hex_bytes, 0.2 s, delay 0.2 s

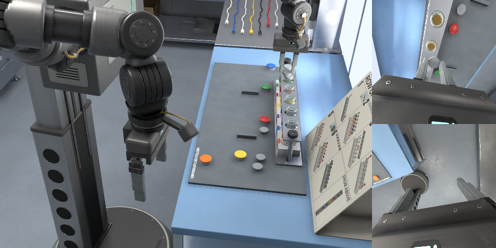R -69 596 672, 0 100 0, -28 0 -96, 110. L 342 740 1368, 0 100 0, -99 0 14, 29. Base. Camera 915, 0 58 82, 100 0 0

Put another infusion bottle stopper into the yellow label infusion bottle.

80080080080080080000081E7EE849800800800D22800800800
